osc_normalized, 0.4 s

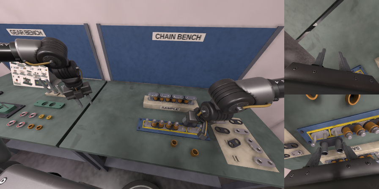R 479 -188 105, 39 2 -92, -7 100 0, 66. L 431 404 171, 0 0 -100, 68 -73 0, 39. Base. Camera 133 17 563, 74 15 -66, 20 -98 0

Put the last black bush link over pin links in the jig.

[0.002, 0.005, -0.043, 0.000, 0.000, 0.000, -0.01, 0.000, 0.000, 0.000, 0.000, 0.000, 0.000, 0.29, 0.000, 0.000, 0.000]
